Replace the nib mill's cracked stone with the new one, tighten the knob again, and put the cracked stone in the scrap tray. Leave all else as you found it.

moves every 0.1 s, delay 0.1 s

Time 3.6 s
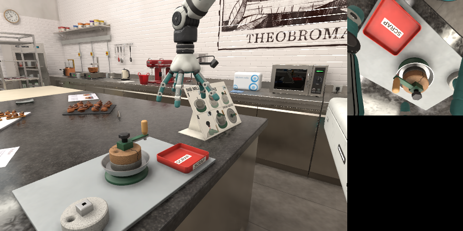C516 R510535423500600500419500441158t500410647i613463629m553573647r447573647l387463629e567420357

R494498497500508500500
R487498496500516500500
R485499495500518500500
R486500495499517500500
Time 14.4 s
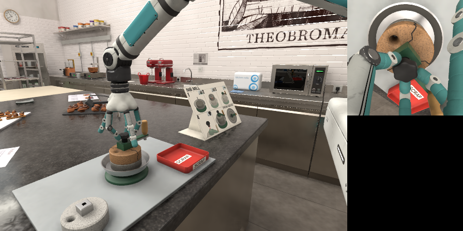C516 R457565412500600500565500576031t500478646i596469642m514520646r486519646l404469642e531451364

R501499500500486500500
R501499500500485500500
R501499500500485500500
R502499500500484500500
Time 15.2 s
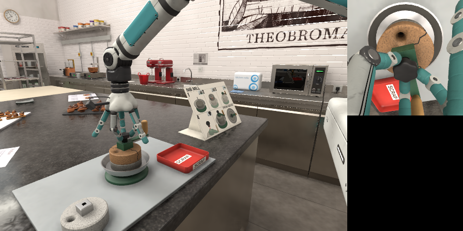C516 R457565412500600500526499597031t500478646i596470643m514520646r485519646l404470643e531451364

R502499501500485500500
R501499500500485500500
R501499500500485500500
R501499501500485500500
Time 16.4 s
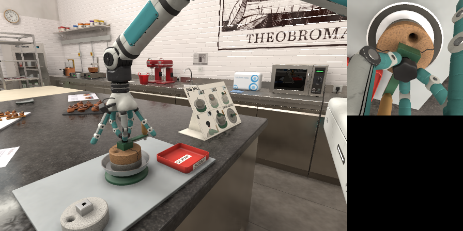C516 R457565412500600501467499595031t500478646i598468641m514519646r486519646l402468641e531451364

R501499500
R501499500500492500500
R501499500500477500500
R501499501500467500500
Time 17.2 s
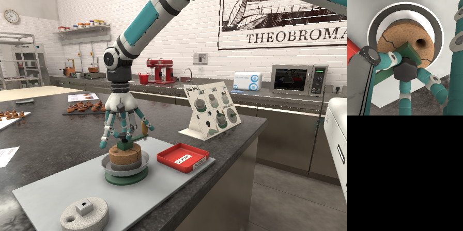C516 R457565412500600501417500556031t500478646i599468641m514519646r486520646l401468641e532450364

R501499501500464500500
R502498500500464500500
R501499500500514500500
Rm496493497r505494497
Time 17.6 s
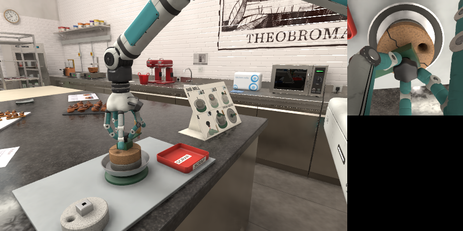C516 R457565412499600501401499514031t500478646i599468641m515520646r486520646l402466640e532450364

hold
Rm493495497r502493497
hold
Rt500504498m497497498r501497498
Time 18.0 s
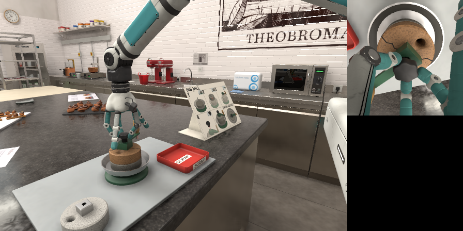C516 R457565412500600501407500537031t500478646i599468641m515519646r487520646l401468641e532450364

Rt500501500m501500500r501500500
Rt500499500r501501500
Rm501500500r500501500
Rt500499500m501501500r500501500
Rm501501500r500501500
Rt500496500m503503500r498504500
Rt500496499m502502500r498503500
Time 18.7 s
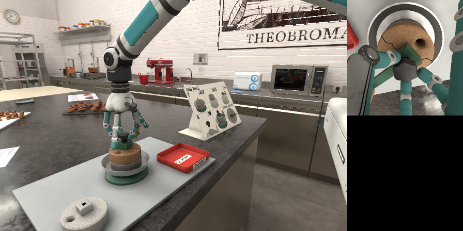C516 R457565412500600501407500537037t500475647i599468641m517521646r486523647l401468641e532450364

Rt500496500i502499498l498499498
Rt500498500i506498495m500501500r499500500l494498495
Ri509497493m499501500r499500500l491497493
Rt500499500i509497493
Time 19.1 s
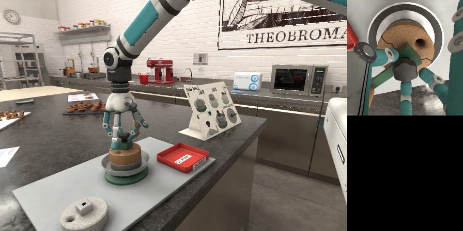C516 R457565412500600501407500537042t500471646i601467639m518523647r484524647l399467639e532450364

Ri512496490r499500500l493498495
Ri508498493m500501500l493498493
Ri507498494l495499496
Rl495499495
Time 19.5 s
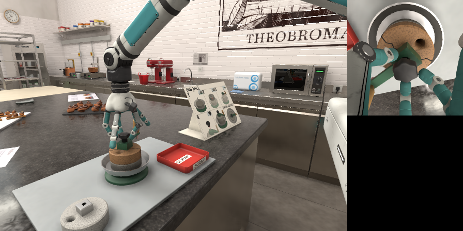C516 R457565412500600501407500537043t500470646i611464631m517524647r483524647l390464632e532450364

R502499500500507500500l497499497
R502499501500520500500
R501499501500528500500
R501499500500530501500
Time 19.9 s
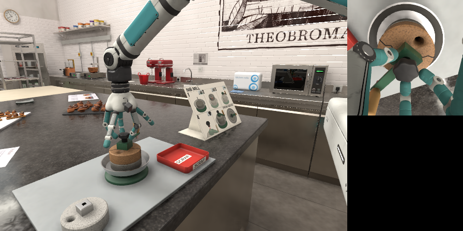C516 R457565412501600501419500559043t500470646i613463629m518524647r483524647l388463629e531451364

R501499500500530501500
R502498500500530500500
R502499500500530500500
R501499500500530500500
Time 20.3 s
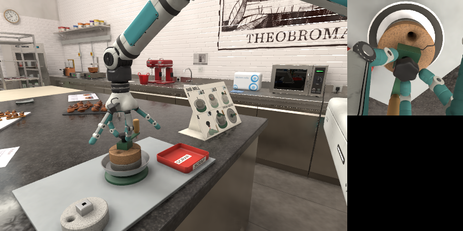C516 R457565412500600501455499589043t500470646i613463629m518524647r483524647l388463629e531451364

R501499500500530500500
R501499501500523500500
hold
R502499500500502501500
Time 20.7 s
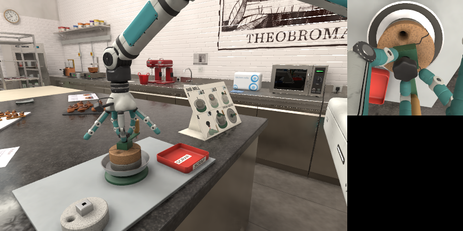C516 R457565412501600501485499599043t500470646i613463629m518524647r483524647l388463629e531451364

R502499500
hold
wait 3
Rt500503500m498497500r502497500
Rt500505500m497496500r502496500
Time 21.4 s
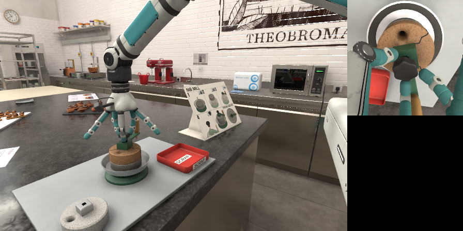C516 R457565412500600501486499599042t500471646i613463629m517524647r483524647l388463629e532451364

Rm497496500r502496500
Rt500505500m497496500r503496500
Rt500505500m497496500r503496500
Rt500499500m498498500r503496500
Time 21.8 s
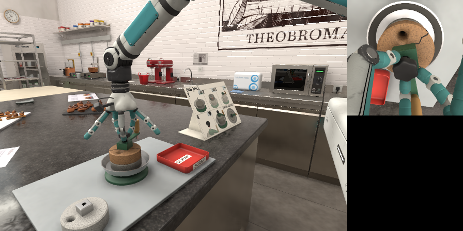C516 R457565412500600501486499599032t500476647i613463629m514520647r486519647l388463629e532451364

Rt500502499r501499499
Rt500505498i499500501m497496498r502497498l501500501
Rt500509496i496501503m495494496r504495496l504501503
Rt500510495i493502506m495493495r505493496l506502505
Rm495493496l506502505
Ri494502505l506502505
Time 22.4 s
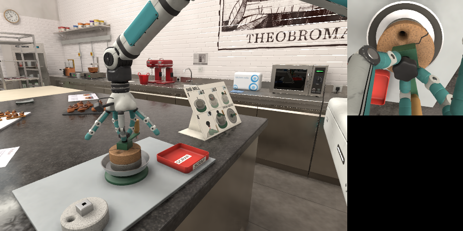C516 R457565412500600501486499599030t500477646i608465633m514519646r487518646l392465633e531451364

Rt500509496i494502505l506502505
Ri494502505l506502504
Ri494502504l506502504
Ri497501502l506502504
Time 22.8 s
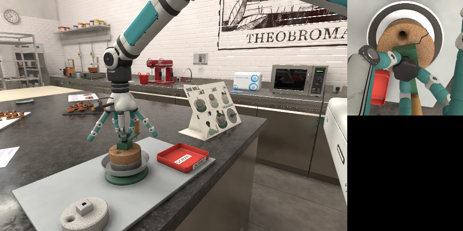C516 R457565412500600501486499599030t500477646i602467639m514519647r487518646l399467638e531451364

Rl506502504
Ri497501502l507502504
Rl507502504
hold
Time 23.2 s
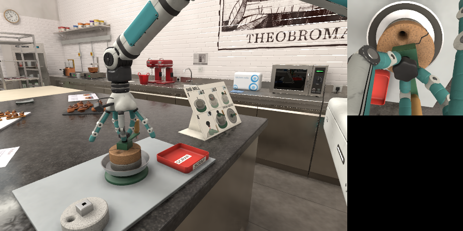C516 R457565412500600501486499599030t500477646i598468641m514519647r487518646l406469643e531451364

hold
R501499500500497500500
R501499500500493500500l501501501
R502499500500491500500
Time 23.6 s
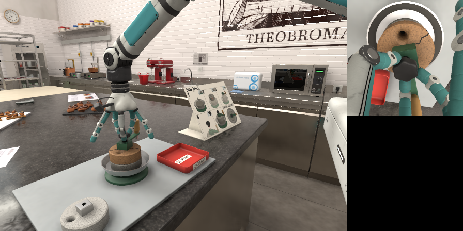C516 R457565412500600501482499598030t500477646i596469642m513519647r486518646l410470645e531451364

R502499501500490500500
R502499501500489500500
R502499500500489500500
R502499500500489500500
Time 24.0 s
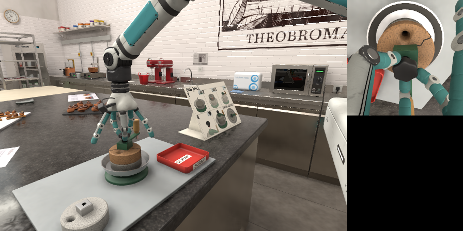C516 R457565412500600501467499594030t500477646i596469642m513519647r486518646l410471645e531451364

R502499500500490500500
R502499500500490500500
R502499500500489500500
R502499500500489500500
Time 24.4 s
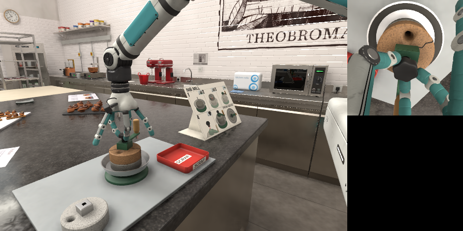C516 R457565412500600501452499588030t500477646i596469642m513519647r486518646l410471645e531451364

R502499500500490500500
R501499500500490500500
R501499500500489500500
R502499500500489500500
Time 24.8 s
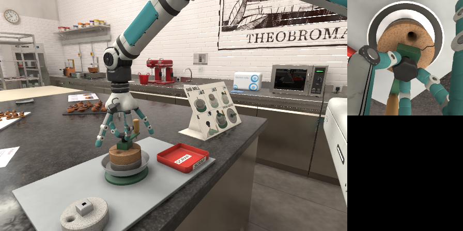C516 R457565412500600501439499579030t500477646i596469642m513519647r486518646l410471645e531451364

R502499500500490500500
R502499500500490500500
R502499500500489500500
R502499500500489500500
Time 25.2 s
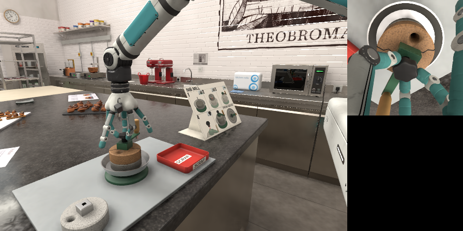C516 R457565412500600501427499568030t500477646i596469642m513519647r486518646l410471645e531451364

R502499500500489500500m497492496r506494496l500500499
R501499500500490500500
R501499500500490500500
R502499500500489500500
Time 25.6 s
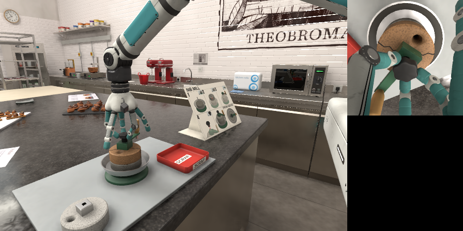C516 R457565412500600501417500555030t500477646i596469642m514519646r487518646l411471645e531451364

R502498500500489500500
R501498500500492500500
hold
hold
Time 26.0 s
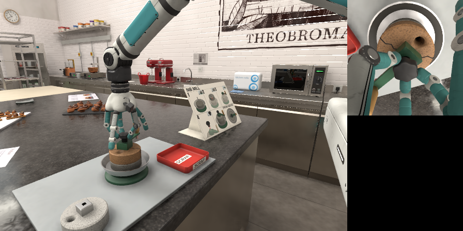C516 R457565412500600501410500543030t500477646i596469642m514519646r487518646l411471645e531451364

R502499500500497500500
R501499500500484500500
R501499500500471500500
R501498500500465500500
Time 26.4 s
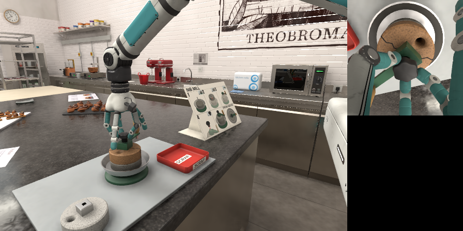C516 R457565412500600501404500528030t500477646i596469642m514519646r487518646l411471645e531451364

R501498500500464500500
R501499500500463500500
R501499500500506500500
hold
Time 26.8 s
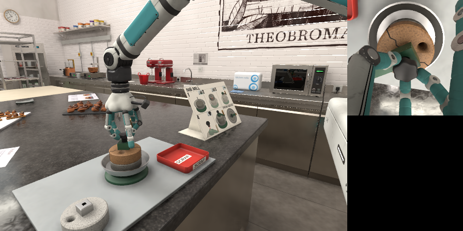C516 R457565412500600502402500482030t500477646i596469642m514519646r487519646l412469645e532450364

hold
Rm494493497r504493497
hold
Rt500507497m495495497r503495498
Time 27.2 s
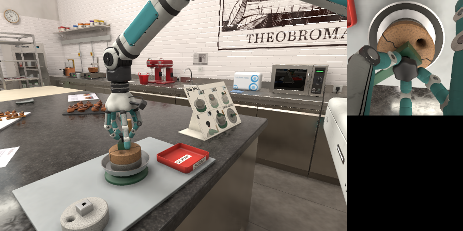C516 R457565412500600502400500500030t500477646i596469642m515519647r488519646l411471645e531451364

Rt500502499m499498499r501498499
Rt500499500m501500500r500500499
Rm501500500r500501500
Rt500499500m501501500r500501500
Rr500501500
Rt500497500i501500499m502503500r498503500l498499499
Rt500496500m502503500r497504500
Ri503499498l496499498
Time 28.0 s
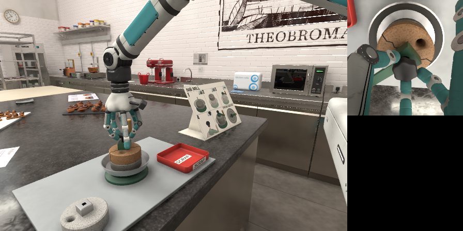C516 R457565412500600501400500500037t500473647i596469642m517521647r486522646l410471644e531451364

Ri510497493m501502500l488496493
Ri512496491r499500500l484495491
Ri510497492m500501500r499500500l487496492
Ri508497493r499500500l490497492
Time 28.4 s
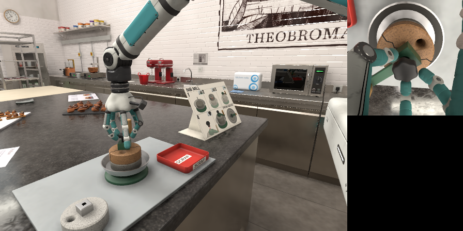C516 R457565412500600501400500500042t500471647i605466635m518523647r484524646l396466637e531451364

Ri505498495
Ri504499497l494498494
hold
R501499500500502500500
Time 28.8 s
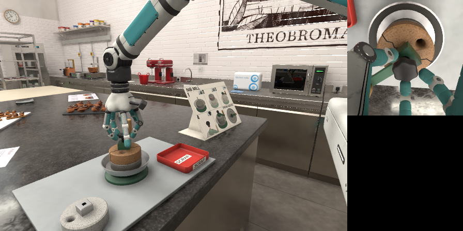C516 R457565412500600501400500500043t500471647i613463629m518524647r483524647l393465634e531451364

R502499500500513500500
R502499500500525500500l495498495
R502499501500529501500
R501499500500530501500
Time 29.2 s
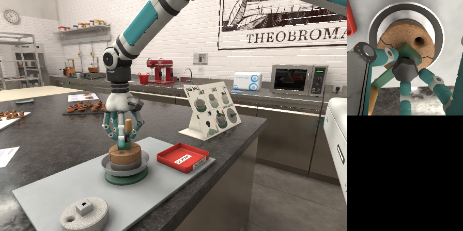C516 R457565412500600501403500525043t500471647i613464629m518524647r483524647l392465633e531451364

R501499500500530500500l498499498
R501499500500530500500
R502499500500530500500
R502499500500530500500
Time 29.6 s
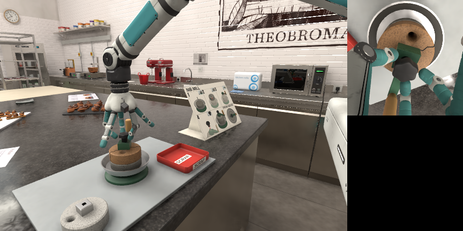C516 R457565412501600501425500566043t500471647i613464629m518524647r483524647l392464633e531451364

R502499500500528500500
R502499500500517500500
hold
R501499500
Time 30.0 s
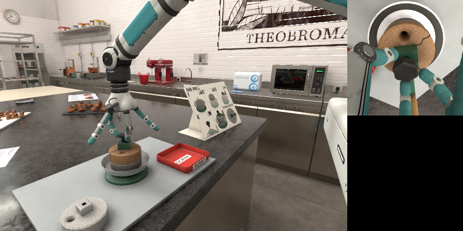C516 R457565412502600501450500587043t500471647i613464629m518524647r483524647l392464634e531451364

hold
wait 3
Rt500504500m497497500r502497500l495499495
Rt500505500m496496500r503496500
Rt500505500m496496500
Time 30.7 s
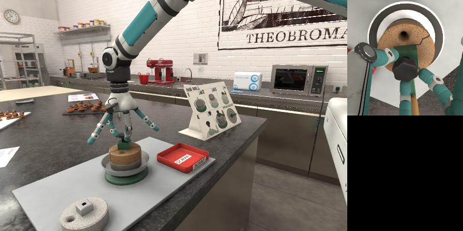C516 R457565412502600501450500586037t500474647i613464629m516522647r484522647l392465633e531451364

Rt500505500m497495500r503496500
Rt500501500m498497500r503496500
Rt500502499m499498499r500499500
Rt500505497m497496497r502497498l496499497
Rt500509496i497501503m495494496r503495497l499500499
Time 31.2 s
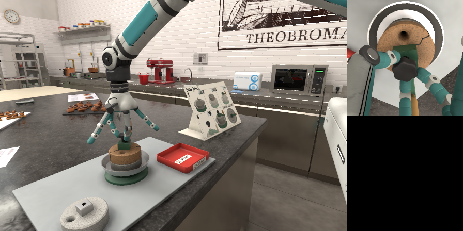C516 R457565412501600501450500586032t500476647i613464629m514520647r486520647l391465633e531451364

Rt500510495i493502506m494492495r505493496l503501503
Ri492502506m495492496l506502505
Ri493502506l506502505
Rt500509496i494502505l506502505
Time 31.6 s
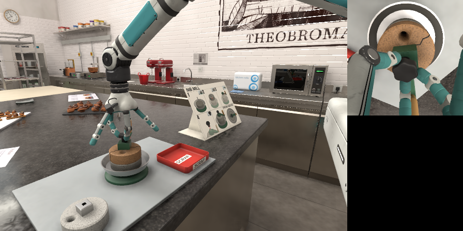C516 R457565412502600501449500586031t500477646i605466636m514519647r486519646l395466636e531451364

Ri494502504r504494497l506502505
hold
hold
Ri495502503
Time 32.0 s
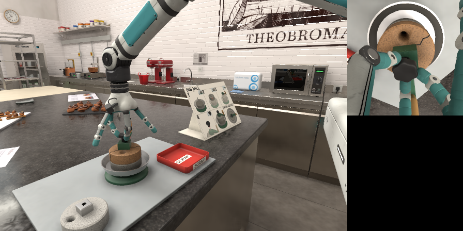C516 R457565412502600501449500586031t500477646i599468640m514519647r486519646l400468640e531451364

Ri493502504
hold
hold
Ri497501501
hold
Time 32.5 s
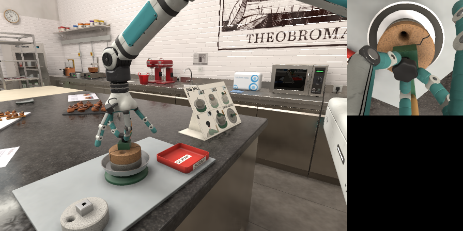C516 R457565412502600501449500586031t500477646i590471645m514519647r486519646l401468640e531451364

Ri497501501
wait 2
R502499500500498501500
R502499500500494501500
R502498500500490500500
R501498500500489500500
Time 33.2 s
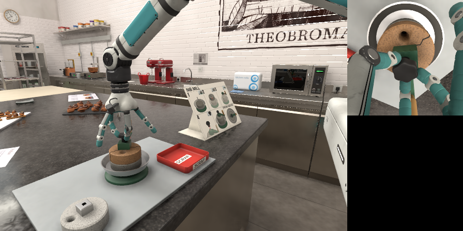C516 R457565412501600501444499583031t500477646i589471645m514520647r486519646l401468640e531451364

R501499500500489500500
R502499500500490500500
R502499500500490500500
R502499500500489500500
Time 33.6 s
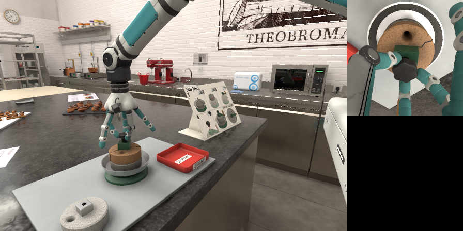C516 R457565412501600501432500573031t500477646i589471645m513520647r486519646l401468640e531451364

R502498500500489500500
R502498500500490500500
R501499500500490500500
R501499500500489500500
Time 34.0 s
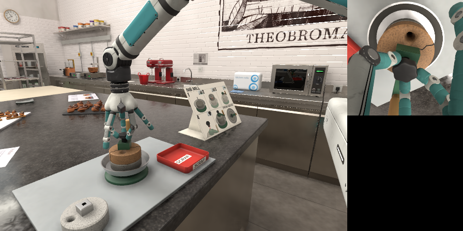C516 R457565412501600501421500561031t500477646i589471645m513520647r486519646l401468640e531451364

R502498500500489500500
R502499500500489500500r506495496
R502499500500490500500
R502498500500490500500
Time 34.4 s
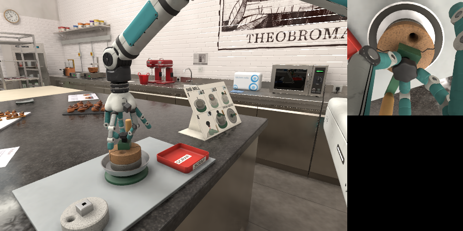C516 R457565412501600502412500547031t500477646i589471645m513520647r486519646l401468640e531451364

R501499500500489500500
R501499500500489500500
R502498500500490500500
R501498500500490500500
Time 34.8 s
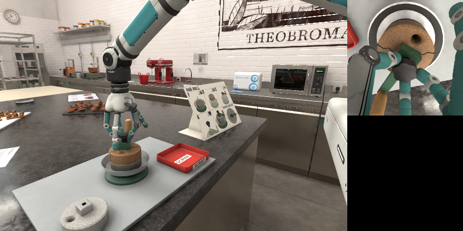C516 R457565412501600502405500532031t500477646i589471645m513520647r486519646l401468640e531450364

R501499500500489500500
R502499500500489500500m497491496r506495497
R502498500500490500500
R501498500500490500500
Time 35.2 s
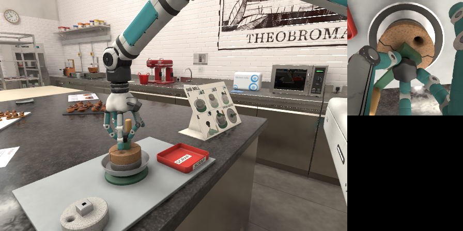C516 R457565412500600502401500516031t500477646i589471645m513520647r486519646l401468640e531450364

R501499500500492500500
R502499500500496501500
hold
R501499500500500500500
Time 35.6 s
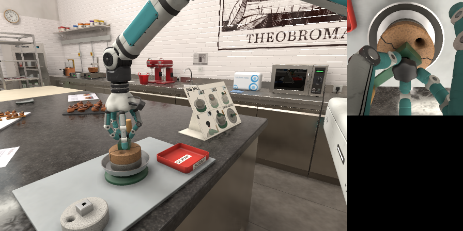C516 R457565412500600502400500507031t500477646i589471645m514519647r486519646l401468640e532450364

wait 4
R501498500
hold
R501497500
hold
R501499500
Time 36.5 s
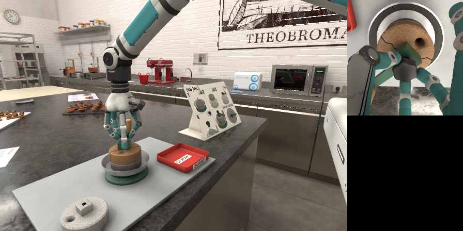C516 R457565412500600502400500507031t500477646i589471645m514519647r486519646l401468640e531450364

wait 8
Rm495493496r504494497
hold
hold
hold
hold
hold
hold
hold
Rt500505498m498496498r502497498
Rt500501500m500499500r500499500
Rt500499500m500501500r500501500
Rm500501500r500501500
Rt500499500m501501500r499501500
Rm501501500r499501500
Rt500496500m503503500r497503500
Rt500495499r498503500
Rt500496499i503499499m502503500l498499499
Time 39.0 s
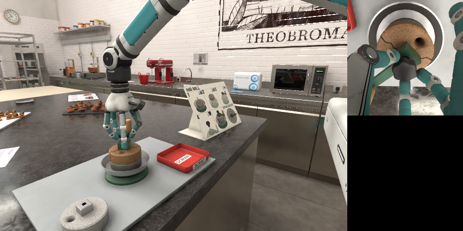C516 R456565412500600502400500507038t500472647i589471645m516522647r484522646l401468640e531450364

Rt500499500i512496493l493497494
Ri513496492l494498495
Ri513496492r500501500l495498496
Ri511497492l489497491
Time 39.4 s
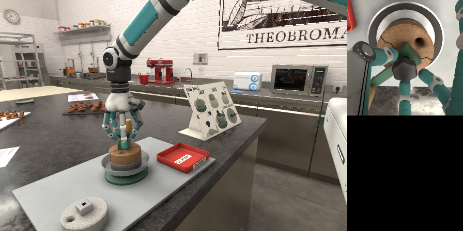C516 R457565412500600502400500507043t500470647i600467639m517524647r483523646l398467639e531450364

Ri509497493
Ri508498494l493498494
Ri505498496l496499496
R502499500500505500500
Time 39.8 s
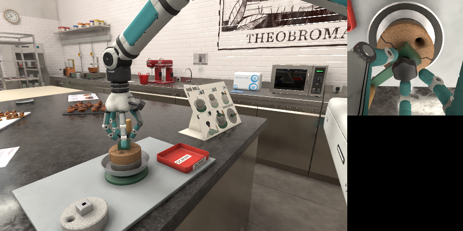C516 R457565412500600502400500507043t500470647i611464630m517524647r483524646l389464631e531450364

R502499500500515500500
R502499500500521500500
R501499500500523500500
R501499500500523500500
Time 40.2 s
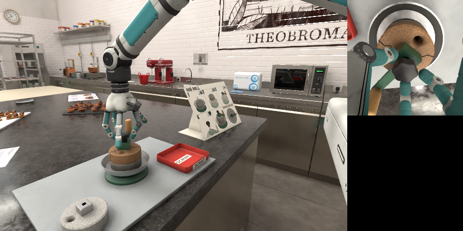C516 R457565412501600502405500530043t500470647i613463629m517524647r483524646l387464629e531451364

R501499500500523501500
R502499501500523501500
R502499501500523500500
R502499500500523500500
